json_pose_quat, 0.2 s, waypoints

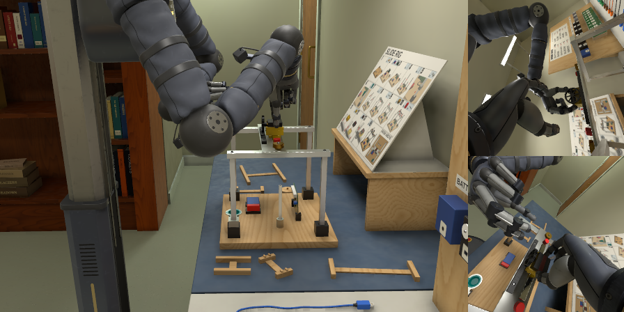R 370 -3 1100, 1 0 -100, 3 100 0, 21, tips 17 22 124, 16 70 125, 6 45 63, -10 43 56, -22 41 51. L 283 38 1134, 100 -3 -1, 2 91 -42, 73, tips 15 -3 125, 24 -91 125, 6 -91 125, -10 -40 66, -21 -39 59. Base. Camera 251 -1112 1362, 1 95 -30, 100 -2 -2
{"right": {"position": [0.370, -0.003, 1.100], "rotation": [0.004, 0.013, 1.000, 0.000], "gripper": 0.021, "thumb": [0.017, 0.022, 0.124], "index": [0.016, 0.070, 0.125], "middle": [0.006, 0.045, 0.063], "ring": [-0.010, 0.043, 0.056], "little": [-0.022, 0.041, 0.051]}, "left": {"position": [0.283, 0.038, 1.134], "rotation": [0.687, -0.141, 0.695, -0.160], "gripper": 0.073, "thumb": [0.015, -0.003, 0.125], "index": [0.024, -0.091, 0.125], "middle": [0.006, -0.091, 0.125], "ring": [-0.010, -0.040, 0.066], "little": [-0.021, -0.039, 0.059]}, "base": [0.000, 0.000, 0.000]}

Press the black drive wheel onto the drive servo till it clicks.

{"right": {"position": [0.369, -0.003, 1.100], "gripper": 0.006, "thumb": [0.019, 0.050, 0.115], "index": [0.019, 0.044, 0.116], "little": [-0.021, 0.042, 0.052]}, "left": {"position": [0.283, 0.048, 1.144], "rotation": [0.687, -0.142, 0.695, -0.159], "gripper": 0.082, "thumb": [0.015, 0.002, 0.125], "index": [0.024, -0.095, 0.125], "middle": [0.006, -0.095, 0.125], "little": [-0.022, -0.040, 0.058]}}
